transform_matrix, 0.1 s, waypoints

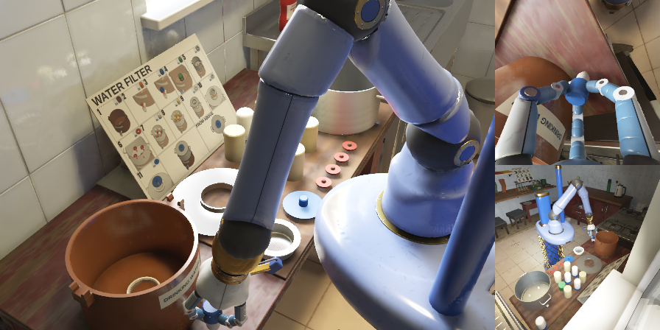R 252 349 84, 30 3 -95, -58 80 -15, 30, tips 0 -23 146, 20 12 146, -19 12 146. Base. Camera -144 671 805, 54 -57 -62, -73 -68 -1
matrix: -0.759 -0.578 0.300 0.252 -0.597 0.802 0.033 0.349 -0.259 -0.154 -0.953 0.084; gripper: 0.030; thumb: 0.000 -0.023 0.146; index: 0.020 0.012 0.146; middle: -0.019 0.012 0.146
base: 0.000 0.000 0.000

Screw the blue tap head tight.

matrix: -0.865 -0.397 0.308 0.251 -0.427 0.904 -0.034 0.349 -0.265 -0.161 -0.951 0.085; gripper: 0.017; thumb: 0.000 -0.012 0.142; index: 0.005 0.004 0.139; middle: -0.003 0.002 0.138
